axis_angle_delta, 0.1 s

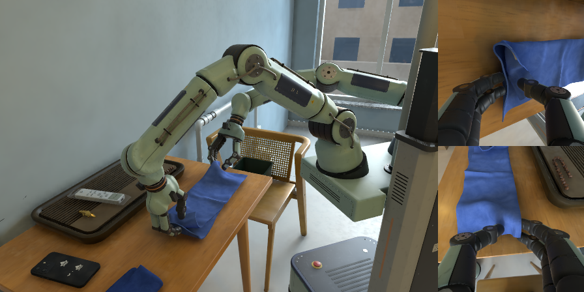R 336 534 785, -40 53 -75, 80 60 0, 25, tips 0 -25 176, 15 23 178, -15 23 178. L 15 774 791, 26 -27 -93, 65 -66 38, 24, tips 0 24 177, 15 -22 178, -15 -23 178. Camera -782 873 1384, 87 -26 -41, -30 -95 -4

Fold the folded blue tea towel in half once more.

right position: 0.0 0.0 0.0; gripper: 2.4; thumb: 0.0 0.1 0.0; index: 0.0 0.0 0.0; middle: 0.0 0.0 0.0
left position: 0.0 0.0 0.0; gripper: 2.4; thumb: 0.0 0.0 0.0; index: 0.0 -0.1 0.0; middle: 0.0 -0.1 0.0
